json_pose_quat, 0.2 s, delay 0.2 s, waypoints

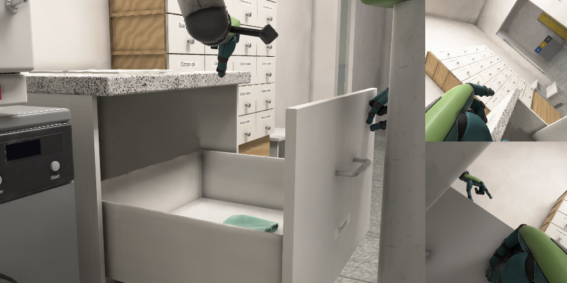R 185 -93 786, 52 59 -62, 40 47 79, 0, tips 15 34 124, 17 52 123, 6 43 74, -10 40 66, -22 39 60. L 319 237 929, 59 -43 -69, -39 60 -70, 50, tips 13 -14 124, 22 -113 121, 7 -44 69, -9 -41 61, -22 -40 55. Camera -443 842 923, 79 -59 -17, -60 -80 0
{"right": {"position": [0.185, -0.093, 0.786], "rotation": [0.158, 0.311, 0.844, 0.408], "gripper": 0.000, "thumb": [0.015, 0.034, 0.124], "index": [0.017, 0.052, 0.123], "middle": [0.006, 0.043, 0.074], "ring": [-0.010, 0.040, 0.066], "little": [-0.022, 0.039, 0.060]}, "left": {"position": [0.319, 0.237, 0.929], "rotation": [0.223, -0.310, 0.865, -0.326], "gripper": 0.050, "thumb": [0.013, -0.014, 0.124], "index": [0.022, -0.113, 0.121], "middle": [0.007, -0.044, 0.069], "ring": [-0.009, -0.041, 0.061], "little": [-0.022, -0.040, 0.055]}}

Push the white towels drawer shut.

{"right": {"position": [0.262, -0.061, 0.786], "rotation": [0.158, 0.312, 0.843, 0.409], "gripper": 0.004, "thumb": [0.015, 0.034, 0.125], "index": [0.015, 0.064, 0.126], "middle": [0.006, 0.043, 0.075], "ring": [-0.010, 0.041, 0.067], "little": [-0.021, 0.039, 0.060]}, "left": {"position": [0.320, 0.238, 0.928], "rotation": [0.224, -0.306, 0.868, -0.322], "thumb": [0.013, -0.013, 0.124], "index": [0.022, -0.112, 0.121], "middle": [0.007, -0.044, 0.068], "ring": [-0.010, -0.041, 0.061], "little": [-0.021, -0.040, 0.055]}}
